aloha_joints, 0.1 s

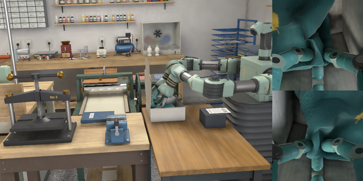R joints 90 27 -83 94 -148 96 142, 651 -102 72, 55 5 -84, 19 96 19, 16, tips 0 -17 145, 13 8 145, -14 8 145. L joints 90 14 -84 85 -151 99 145, 652 8 71, 54 -5 -84, -19 96 -18, 16, tips 0 17 146, 14 -8 145, -14 -8 145. Torso joints 266. Base. Camera 859 1611 622, -6 -96 -27, -100 7 -3
[1.574, 0.238, -1.458, 1.489, -2.643, 1.736, 2.537, 0.11, 0.000, 0.017, 0.146, 0.014, -0.008, 0.145, -0.014, -0.008, 0.145, 1.571, 0.470, -1.452, 1.633, -2.587, 1.682, 2.483, 0.11, 0.000, -0.017, 0.145, 0.013, 0.008, 0.145, -0.014, 0.008, 0.145, 0.266, 0.000, 0.000, 0.000]

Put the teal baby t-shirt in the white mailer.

[1.575, 0.237, -1.457, 1.487, -2.642, 1.736, 2.536, 0.19, 0.000, 0.021, 0.147, 0.019, -0.011, 0.148, -0.019, -0.011, 0.147, 1.571, 0.470, -1.452, 1.633, -2.587, 1.682, 2.483, 0.19, 0.000, -0.021, 0.146, 0.018, 0.011, 0.147, -0.018, 0.011, 0.146, 0.266, 0.000, 0.000, 0.000]
